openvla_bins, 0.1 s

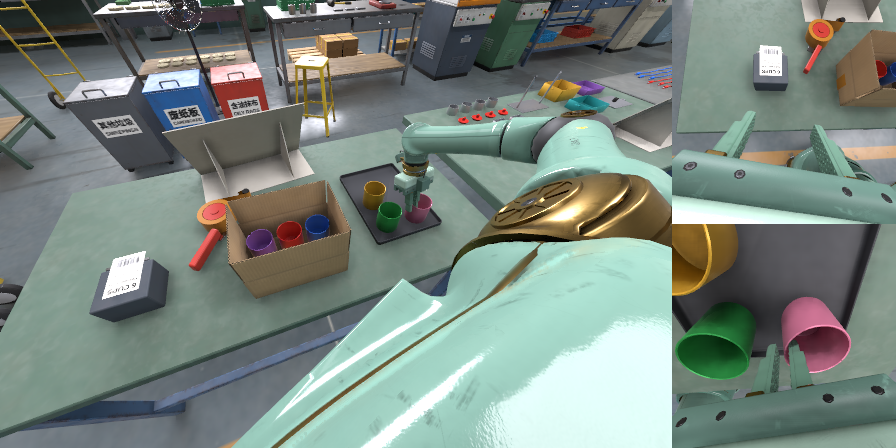R 240 -56 712, 14 77 62, 86 -41 32, 13. L -441 157 225, -7 6 100, 99 -10 8, 70. Base. Head -42 52. Camera 1359, 0 -62 -79

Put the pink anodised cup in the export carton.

128 128 128 128 128 128 0 128 128 128 128 128 128 162 128 128 128 128 128
